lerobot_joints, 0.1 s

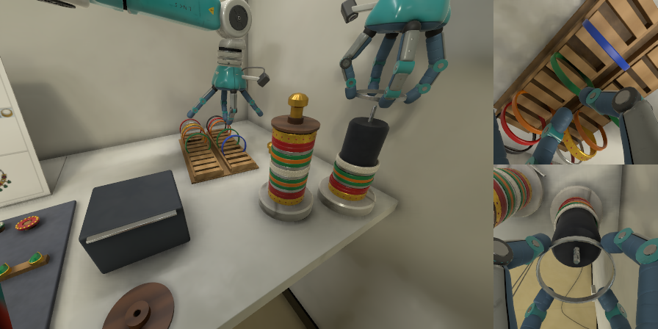R joints 96 6 -66 49 86 -96 135, 509 56 1005, -1 0 -100, 28 -96 0, 60, tips 0 -36 123, 37 0 123, 0 38 123, -37 0 123. L joints 73 58 -75 72 -89 85 -95, 537 375 900, -8 5 -100, -55 -84 0, 13, tips 0 13 123, 96 0 109, 0 -14 123, -96 0 109. Torso joints 449. Base. Head 34 31. Camera 152 50 1064, 70 48 -52, 56 -83 0
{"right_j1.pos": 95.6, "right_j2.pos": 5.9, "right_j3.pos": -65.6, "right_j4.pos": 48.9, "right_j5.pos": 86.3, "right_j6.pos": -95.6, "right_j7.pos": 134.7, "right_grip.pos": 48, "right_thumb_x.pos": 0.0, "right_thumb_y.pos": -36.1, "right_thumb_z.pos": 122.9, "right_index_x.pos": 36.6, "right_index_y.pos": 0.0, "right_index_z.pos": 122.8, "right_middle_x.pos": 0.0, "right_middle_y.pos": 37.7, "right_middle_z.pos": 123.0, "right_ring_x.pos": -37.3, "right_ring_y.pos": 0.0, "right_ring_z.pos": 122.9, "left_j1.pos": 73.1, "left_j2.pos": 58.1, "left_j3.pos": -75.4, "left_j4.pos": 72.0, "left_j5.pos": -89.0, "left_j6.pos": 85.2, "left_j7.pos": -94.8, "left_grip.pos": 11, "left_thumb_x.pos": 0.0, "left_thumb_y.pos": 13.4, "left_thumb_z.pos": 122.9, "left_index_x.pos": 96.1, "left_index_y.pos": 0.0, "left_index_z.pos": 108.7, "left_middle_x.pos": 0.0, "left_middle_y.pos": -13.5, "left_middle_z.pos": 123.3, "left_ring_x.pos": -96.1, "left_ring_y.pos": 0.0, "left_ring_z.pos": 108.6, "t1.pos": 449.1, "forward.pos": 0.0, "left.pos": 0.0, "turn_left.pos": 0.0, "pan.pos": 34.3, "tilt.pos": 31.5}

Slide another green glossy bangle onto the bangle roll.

{"right_j1.pos": 95.5, "right_j2.pos": 6.0, "right_j3.pos": -65.6, "right_j4.pos": 49.1, "right_j5.pos": 86.2, "right_j6.pos": -95.4, "right_j7.pos": 134.8, "right_grip.pos": 36, "right_thumb_x.pos": 0.0, "right_thumb_y.pos": -32.4, "right_thumb_z.pos": 122.1, "right_index_x.pos": 31.1, "right_index_y.pos": 0.0, "right_index_z.pos": 121.4, "right_middle_x.pos": 0.0, "right_middle_y.pos": 31.2, "right_middle_z.pos": 121.6, "right_ring_x.pos": -30.8, "right_ring_y.pos": 0.0, "right_ring_z.pos": 121.4, "left_j1.pos": 73.1, "left_j2.pos": 58.1, "left_j3.pos": -75.4, "left_j4.pos": 72.0, "left_j5.pos": -89.0, "left_j6.pos": 85.2, "left_j7.pos": -94.8, "left_grip.pos": 11, "left_thumb_x.pos": 0.0, "left_thumb_y.pos": 13.9, "left_thumb_z.pos": 123.1, "left_index_x.pos": 95.8, "left_index_y.pos": 0.0, "left_index_z.pos": 109.0, "left_middle_x.pos": 0.0, "left_middle_y.pos": -12.9, "left_middle_z.pos": 122.7, "left_ring_x.pos": -96.2, "left_ring_y.pos": 0.0, "left_ring_z.pos": 108.5, "t1.pos": 449.2, "forward.pos": 0.0, "left.pos": 0.0, "turn_left.pos": 0.0, "pan.pos": 34.3, "tilt.pos": 31.5}
